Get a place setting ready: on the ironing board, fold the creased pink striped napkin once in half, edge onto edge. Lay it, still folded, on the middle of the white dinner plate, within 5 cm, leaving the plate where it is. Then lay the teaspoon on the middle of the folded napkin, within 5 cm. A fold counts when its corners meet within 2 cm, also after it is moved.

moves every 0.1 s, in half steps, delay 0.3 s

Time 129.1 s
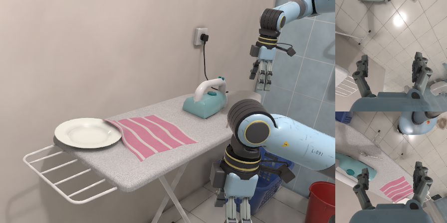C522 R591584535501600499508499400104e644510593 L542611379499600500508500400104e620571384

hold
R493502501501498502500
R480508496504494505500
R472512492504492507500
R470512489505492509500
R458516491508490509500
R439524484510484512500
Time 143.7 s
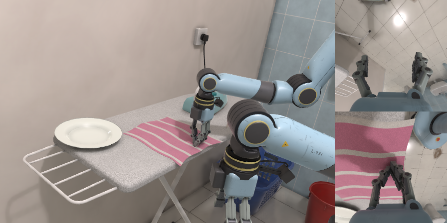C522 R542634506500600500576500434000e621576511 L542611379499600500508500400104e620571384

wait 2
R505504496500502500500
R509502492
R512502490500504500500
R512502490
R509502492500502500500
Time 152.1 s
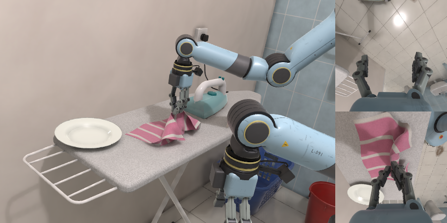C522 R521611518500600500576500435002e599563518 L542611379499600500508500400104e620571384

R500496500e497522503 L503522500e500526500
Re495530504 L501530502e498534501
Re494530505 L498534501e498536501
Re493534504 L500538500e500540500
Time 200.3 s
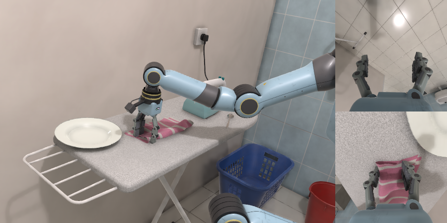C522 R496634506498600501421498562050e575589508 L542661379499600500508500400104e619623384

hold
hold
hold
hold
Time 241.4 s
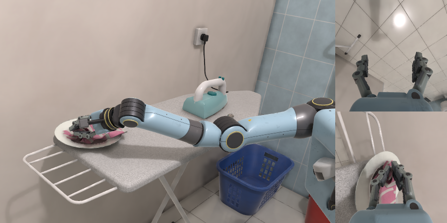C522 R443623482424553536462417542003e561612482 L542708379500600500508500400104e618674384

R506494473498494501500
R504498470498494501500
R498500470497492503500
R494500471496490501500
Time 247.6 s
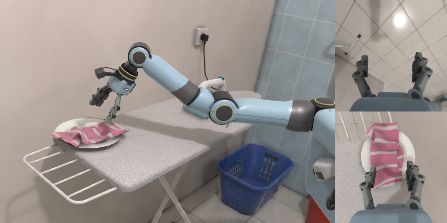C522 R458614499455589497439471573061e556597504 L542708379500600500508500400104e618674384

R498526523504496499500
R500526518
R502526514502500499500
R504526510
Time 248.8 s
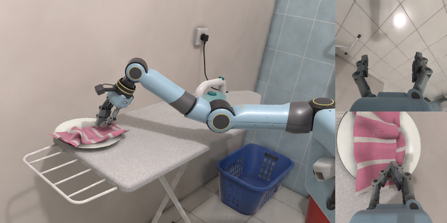C522 R458627507456590499436470571000e556606508 L542708379500600500508500400104e618674384

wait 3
R501500502
hold
R500500500
R503498500
R505496503501502502500
R505496506
R504496507500504500500
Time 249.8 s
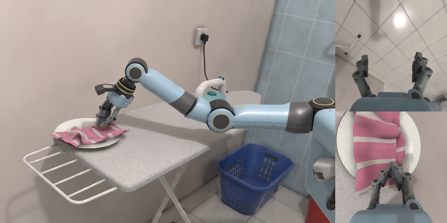C522 R458627507456590500436470571000e556606508 L542708379500600500508500400104e618674384

R505496506
R505496506
R505498506500502500500
R505498506500504500500
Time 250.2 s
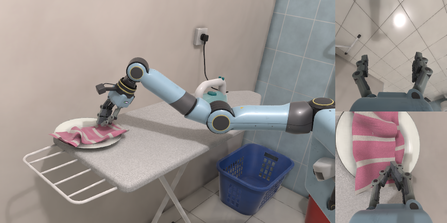C522 R459627508456590501438469572000e557607508 L542708379500600500508500400104e618674384

R505498506
R504498505500502500500
R504498505500502500500
R505498506500504500500
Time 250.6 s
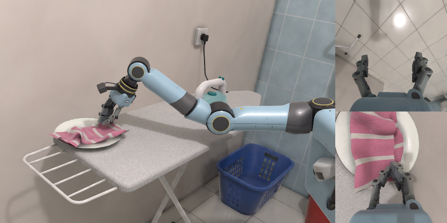C522 R460627509456590501439469573000e557609509 L542708379500600500508500400104e618674384

R505498506
R505498506500502500500
R505498506500502500500
R505498506500504500500
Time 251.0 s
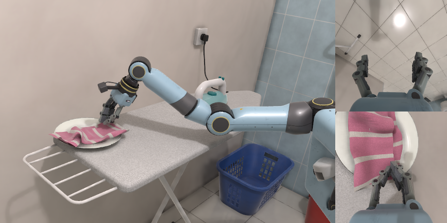C522 R461626510456590502441469574000e557610509 L542708379500600500508500400104e618674384

R505498506
R504498505500502500500
R503498503500502500500
hold
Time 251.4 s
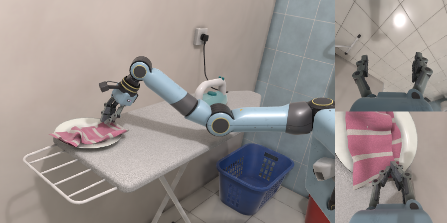C522 R461626512456590503442469576000e557611510 L542708379500600500508500400104e618674384

hold
R494498487500490500500
R486500475500482500500
R485506473500484500500
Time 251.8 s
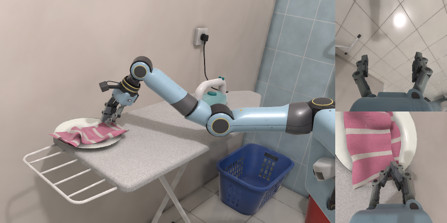C522 R462626512456590503443469576000e557611510 L542708379500600500508500400104e618674384

R493512482
R498510491
hold
hold
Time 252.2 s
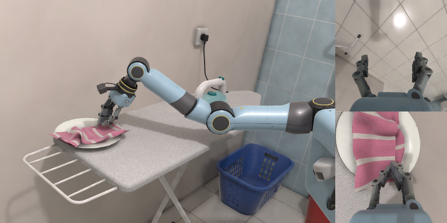C522 R459628508456590500436469571000e557608508 L542708379500600500508500400104e618674384

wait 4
R500500500
hold
R501500502
R500500500
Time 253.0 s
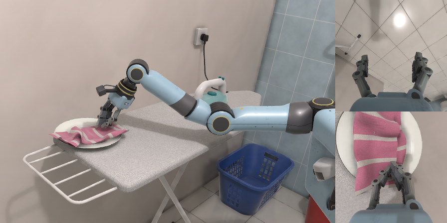C522 R459629507456590500436469571000e557608508 L542708379500600500508500400104e618674384

hold
hold
hold
hold
R500498500
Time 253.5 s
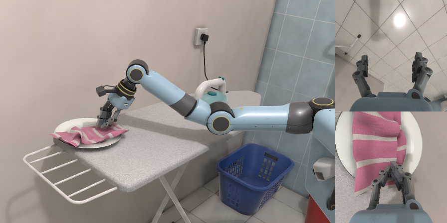C522 R459629507456590500436469571000e557608508 L542708379500600500508500400104e618674384

R499500498
R500500500
hold
R501500502
R500500500
hold
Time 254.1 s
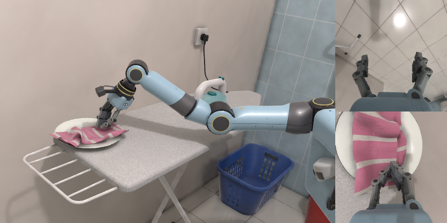C522 R459629507456590500436469571000e557608508 L542708379500600500508500400104e618674384

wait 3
R499500498
hold
R500500500
hold
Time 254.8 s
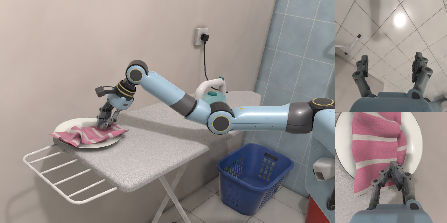C522 R458629507456590500436469571000e557608508 L542708379500600500508500400104e618674384

R500500500
hold
hold
hold
hold
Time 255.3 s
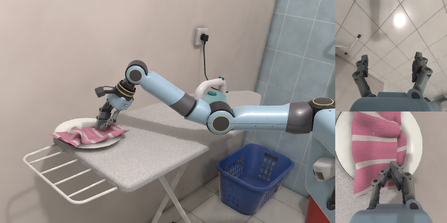C522 R458630507456590500436469571000e557608508 L542708379500600500508500400104e618674384

R501500502
R503500503
R504502505
R505502506
hold
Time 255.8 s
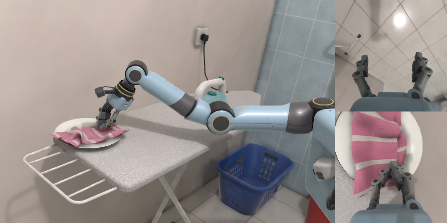C522 R458630507456590500436469571000e557608508 L542708379500600500508500400104e618674384

R505502506
hold
R504502505502500499500
hold
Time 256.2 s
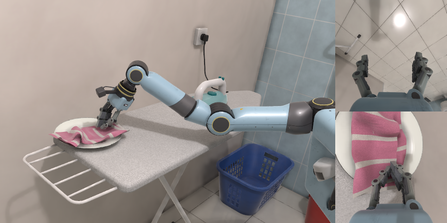C522 R459630508456590500436469571000e557609508 L542708379500600500508501400104e618674384

hold
hold
hold
hold
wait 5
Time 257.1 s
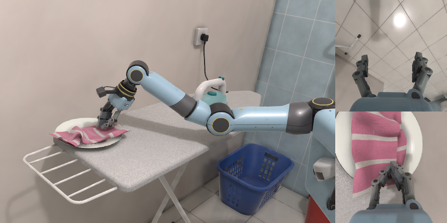C522 R459630508456590500436469570000e557609509 L542708379500600500508501400104e618674384

R503502503
R505500503
R507500508
R507500508
R505502509
R505502506
R507502508
R507502508
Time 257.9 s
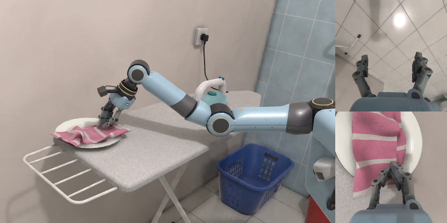C522 R460629509456590500436469570000e557610509 L542708379500600500508501400104e618674384

R508502509
R507504508
R505504509
R505504509
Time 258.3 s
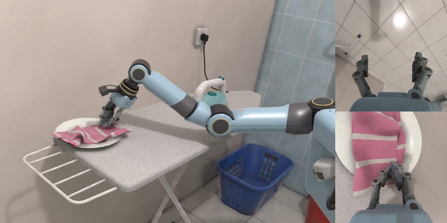C522 R461629510456590500436469570000e557612510 L542708379500600500508501400104e618674384

R507504508
hold
hold
hold
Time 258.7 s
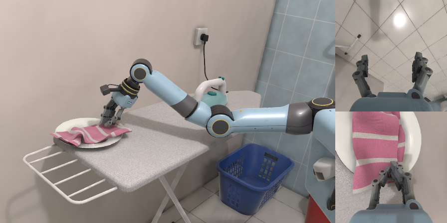C522 R461628511456590500436468570000e558613511 L542708379500600500508501400104e618674384

hold
R501498502
R501492502499500498517
R501476502
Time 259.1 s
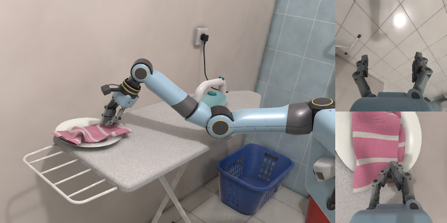C522 R462628511456590500436468570000e558613511 L542708379500600500508501400104e618674384

R499460498498500501540
R495450485498502504500
R491452474495504507540
R484456461495506510530
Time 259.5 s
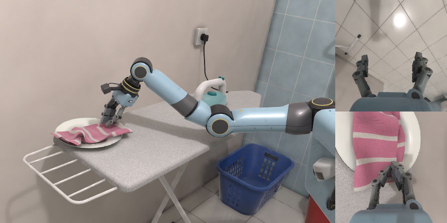C522 R462624512456590500436469570019e557609511 L542708379500600500508500400104e618674384

R482462455494506511538
R481464448492506512500
R481468448491508514530
R481468450492508512500
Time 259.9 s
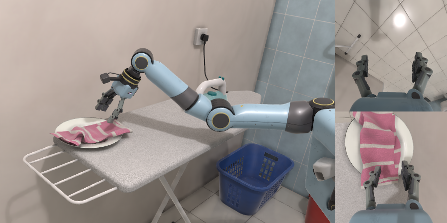C522 R459616505451587498440468573074e556604507 L542708379500600500508500400104e618674384

R483472456494506511500
R491480474
hold
R500496500498500501500
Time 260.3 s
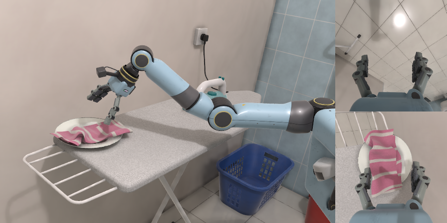C522 R455610495444583496447468578104e556600502 L542708379500600500508500400104e618674384

hold
hold
hold
R482506492491506511474
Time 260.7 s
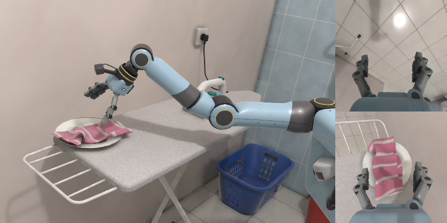C522 R454609494443582496447468579104e556600501 L542708379500600500508500400104e618674384

R462514480481510521460
R448520474475512527460
R448518474474512528460
R448514474474514528500
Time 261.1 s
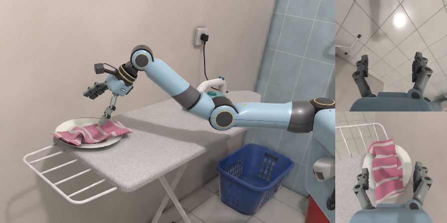C522 R451610492438578493452469582104e556603501 L542708379500600500508500400104e618674384

R448516474475514529460
R448516474475514529460
R455522476477512528460
R464524483483508520460
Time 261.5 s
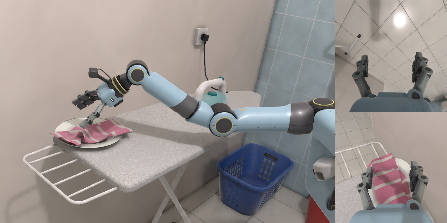C522 R440613487424564487465477591076e557607500 L542708379500600500508500400104e618674384

R477530488491504511460
R483530496497500505468
R488530495
R492518499
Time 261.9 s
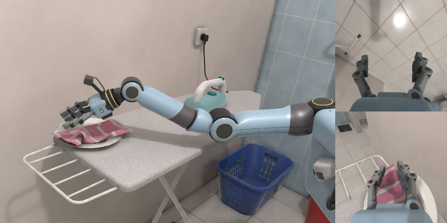C522 R433619483415551485473484595018e557610499 L542708379500600500508500400104e618674384

R499506498
hold
hold
hold
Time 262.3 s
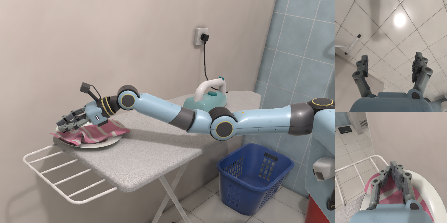C522 R431623483415550484473484595000e557609499 L542708379500600500508500400104e618674384

R500500500
R500504500
R500506500
R500508500
R500506500
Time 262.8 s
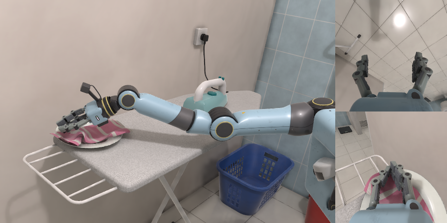C522 R431623483415550484473484595000e557609499 L542708379500600500508500400104e618674384

R503504500
R503502500
R501502502
R500502500
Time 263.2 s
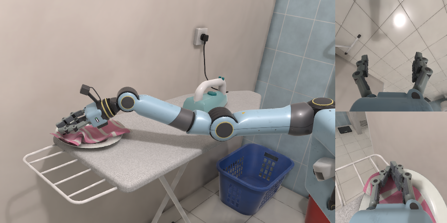C522 R431625483415550484473484595000e557610499 L542708379500600500508500400104e618674384

hold
R502502499
R500502500
hold
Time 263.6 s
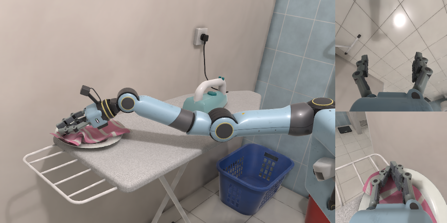C522 R431625483415550484473484595000e557610499 L542708379500600500508500400104e618674384

R501502502
hold
R501502502
R500498500
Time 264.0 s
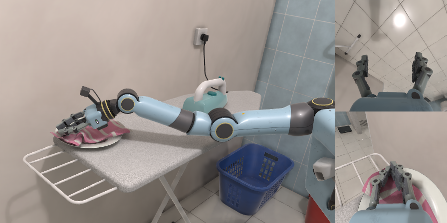C522 R431626483415550484473484595000e558610499 L542708379500600500508500400104e618674384

hold
hold
hold
hold
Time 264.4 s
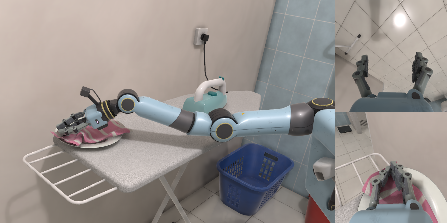C522 R431626483415550484473484595000e558610499 L542708379500600500508500400104e618674384

hold
R503500500
R506500500
R508502501
R508502501502500499500
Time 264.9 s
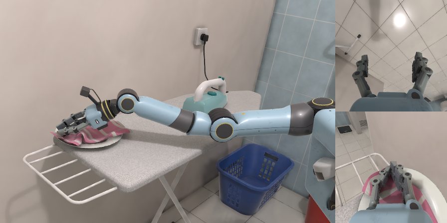C522 R431626483415550484473484595000e558611499 L542708379500600500508500400104e618674384

hold
R506502500
R506502500499500498500
R507502502
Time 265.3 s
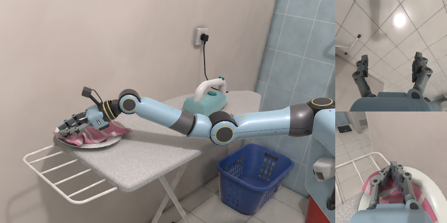C522 R432626483415551485473483595000e558613499 L542708379500600500508500400104e618674384

R507502502500500497500
R507502502
hold
hold
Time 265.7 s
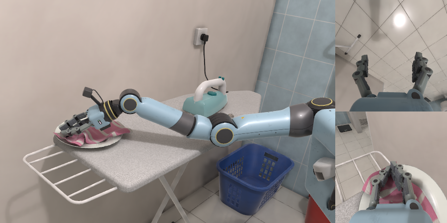C522 R434627483416552485473484595000e559615499 L542708379500600500508500400104e618674384

hold
R499500496
R498498494
R498498491500500503500
R498498491
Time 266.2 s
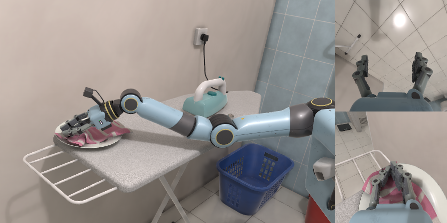C522 R434627483416552485473484595000e559616499 L542708379500600500508500400104e618674384

R498498491
R498498491
R498498491498500501500
R498498491
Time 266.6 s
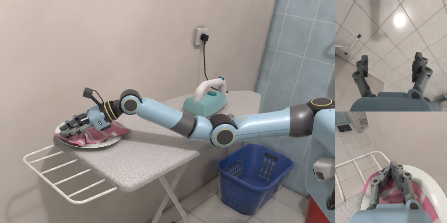C522 R433626482415551485473483595000e559615498 L542708379500600500508500400104e618674384

R496498493500500503500
R496498493
R498500494
hold
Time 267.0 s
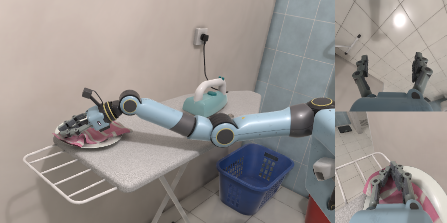C522 R433626480415550485473483595000e558614498 L542708379500600500508500400104e618674384

hold
hold
R500500497
R499500496498500501500
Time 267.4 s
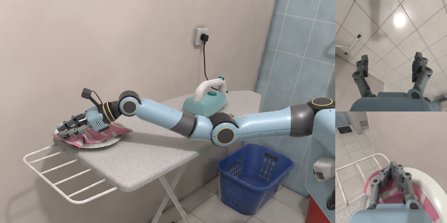C522 R432626479414550485473483595000e558614497 L542708379500600500508500400104e618674384

R498498494
R498498494
R498498494
R498498494500500503500
R498498494
